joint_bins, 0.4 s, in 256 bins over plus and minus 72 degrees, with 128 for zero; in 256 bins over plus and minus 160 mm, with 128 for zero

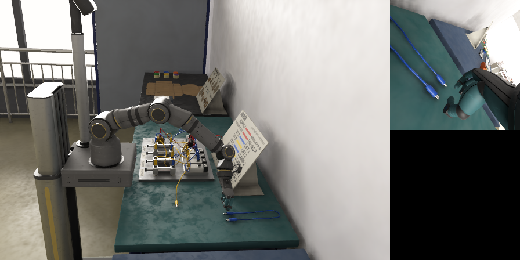R joints 16 60 5 67 129 -59 -82, 554 -222 46, -15 -1 -99, 10 -99 0, 12, tips 15 22 90, 15 57 92, 5 36 63. Torso joints 592. Base. Camera 299 -1295 832, 10 92 -39, 99 -9 6

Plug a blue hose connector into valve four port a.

128 129 128 127 128 128 128 40 128 128 128 128 128 128 128 128 128 128 128 128 128
